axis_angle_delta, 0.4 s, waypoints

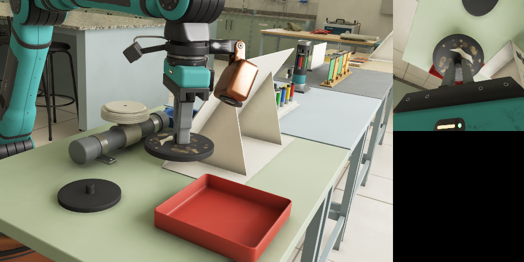R 879 -266 162, -1 0 -100, -72 69 0, 16. Camera 1183 -813 386, -43 84 -33, 88 47 7

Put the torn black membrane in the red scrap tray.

position: 8.4 3.4 -6.0; rotation: -0.02 -0.40 0.92 0.2; gripper: 0.0
